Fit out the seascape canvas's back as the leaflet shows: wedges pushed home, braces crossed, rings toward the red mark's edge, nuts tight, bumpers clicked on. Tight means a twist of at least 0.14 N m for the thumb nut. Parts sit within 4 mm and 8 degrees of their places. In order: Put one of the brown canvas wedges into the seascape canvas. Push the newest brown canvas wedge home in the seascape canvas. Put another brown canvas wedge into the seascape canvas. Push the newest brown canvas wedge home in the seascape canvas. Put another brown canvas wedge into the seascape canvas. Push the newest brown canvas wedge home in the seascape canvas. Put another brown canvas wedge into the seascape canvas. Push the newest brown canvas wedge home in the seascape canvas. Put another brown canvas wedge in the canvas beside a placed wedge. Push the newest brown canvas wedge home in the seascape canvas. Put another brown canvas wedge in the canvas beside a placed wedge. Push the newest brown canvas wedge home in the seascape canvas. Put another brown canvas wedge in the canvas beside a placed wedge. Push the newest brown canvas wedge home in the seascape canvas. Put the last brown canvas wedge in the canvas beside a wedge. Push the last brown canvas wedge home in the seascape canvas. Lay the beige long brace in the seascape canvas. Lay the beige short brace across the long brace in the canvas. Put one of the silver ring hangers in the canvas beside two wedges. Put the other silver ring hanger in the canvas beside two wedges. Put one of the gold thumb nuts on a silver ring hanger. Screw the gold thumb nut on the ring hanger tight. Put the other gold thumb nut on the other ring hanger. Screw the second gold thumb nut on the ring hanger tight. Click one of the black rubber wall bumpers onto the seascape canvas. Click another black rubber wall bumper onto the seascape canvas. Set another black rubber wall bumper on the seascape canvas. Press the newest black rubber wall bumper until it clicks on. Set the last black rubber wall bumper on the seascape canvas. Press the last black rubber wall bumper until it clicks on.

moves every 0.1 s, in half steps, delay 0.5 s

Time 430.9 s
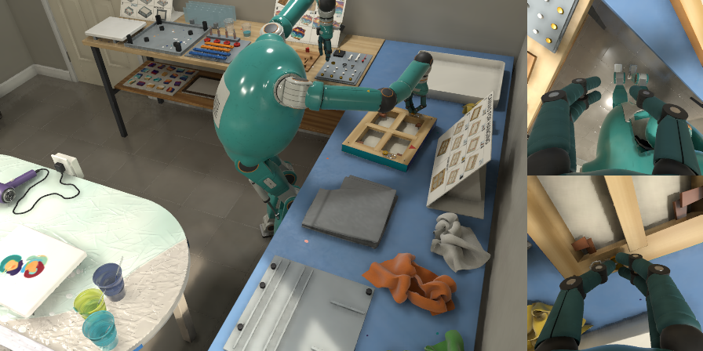C542 R646789671500600500439499579001t500492645i512509647m488512647e598739615 L554742718500600500518500402040t500529646i512472647m488472647e544696791

hold
hold
hold
R502504499500502500500t500523486i500481489m500479489
R504508499499504498500t500509494i500492495m500490495
R504510499499504498500t500494500i500505499m500502499
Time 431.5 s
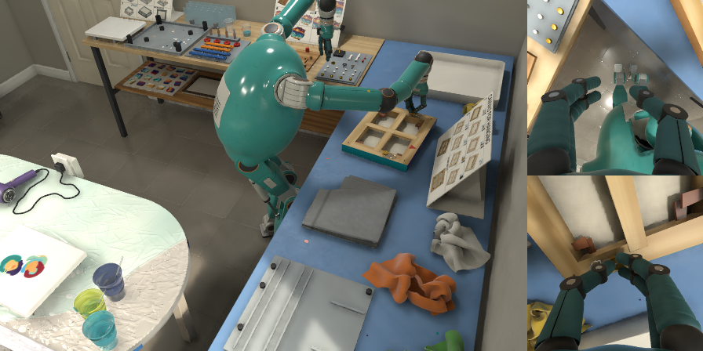C542 R646789671499600501438499578001t500492645i512509647m488512647e598739615 L554742718500600500518500402040t500529646i512472647m488472647e544696791

Rt500490501i500508500m500506500
Rt500488501i500510500m500507500
Rt500487502i500507500
Rt500494501i500503500m500502500
Rt500500501
Rt500502500
R500496500i500499500
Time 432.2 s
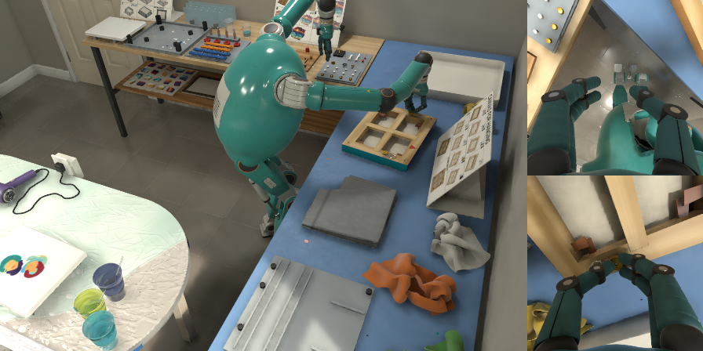C542 R647790671500600500439500580010t500487644i512514646m488515646e598739615 L554742718500600500518500402040t500529646i512472647m488472647e544696791

R500484497
R500466497t500501500
R500454484500498500500
R497450466500494500500
R498456442500488500500
